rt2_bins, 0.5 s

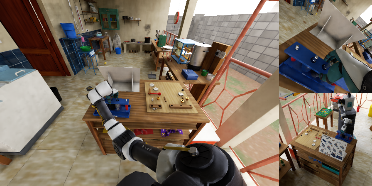R 636 -251 930, 5 0 -100, 75 -66 4, 44, tips 15 17 125, 21 76 126, 4 76 126, -12 76 121, -28 72 109. Base. Head -40 36. Camera 88 -60 1432, 59 -52 -62, -64 -76 4

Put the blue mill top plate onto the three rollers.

0 128 128 127 128 128 128 104 128 94 136 128 151 131 128 144 130 127 138 129 128 135 128 128 128 128 128 128
